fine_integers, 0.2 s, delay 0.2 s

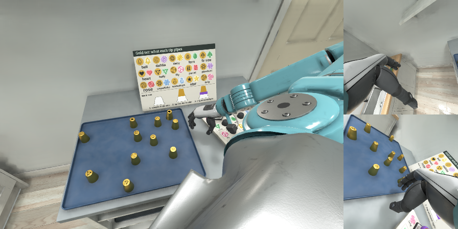R 254 -443 917, 0 -1 -100, 99 13 0, 51, tips 15 14 125, 21 79 126, 4 79 125. L 520 226 1426, 0 0 -100, -100 0 0, 96, tips 15 12 123, 21 -106 124, 4 -106 125. Base. Head -52 46. Camera 104 -63 1405, 43 -55 -72, -79 -62 0
25359,-44319,91691,20689,23594,-61,5063,1500,1370,12461,2135,7949,12559,386,7919,12549,52022,22584,142650,22199,-22210,-45,9600,1517,1197,12310,2120,-10566,12424,411,-10619,12530,0,0,0,-9073,8032

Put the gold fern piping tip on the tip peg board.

27440,-38838,90856,17160,26313,-66,5063,1509,1379,12463,2112,7991,12597,392,7893,12542,52046,22577,142640,22193,-22208,-44,9600,1517,1197,12310,2120,-10566,12424,411,-10619,12530,4,4,0,-9068,8032
